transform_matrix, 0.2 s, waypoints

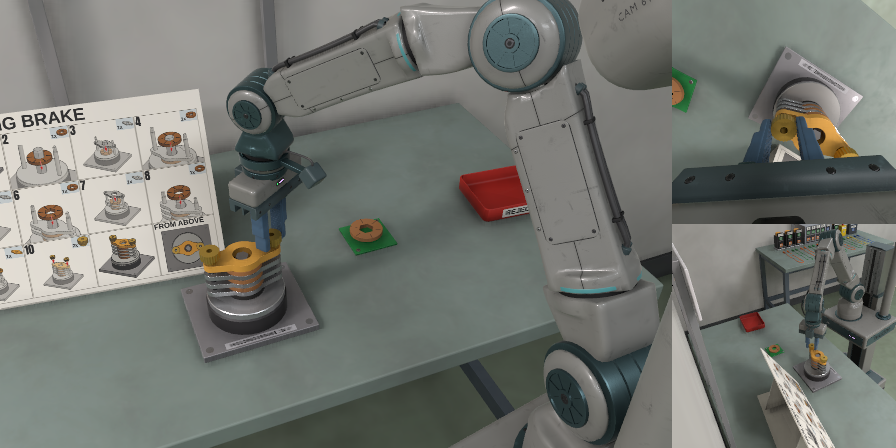R 534 182 988, 1 0 -100, -44 90 0, 28. Camera -237 526 1657, 68 -40 -61, -52 -86 -1
matrix: -0.898 -0.440 0.007 0.534 -0.440 0.898 0.002 0.182 -0.007 -0.001 -1.000 0.988; gripper: 0.028

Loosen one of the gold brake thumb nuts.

matrix: -0.543 -0.840 -0.003 0.532 -0.840 0.543 -0.004 0.181 0.005 0.001 -1.000 0.988; gripper: 0.018
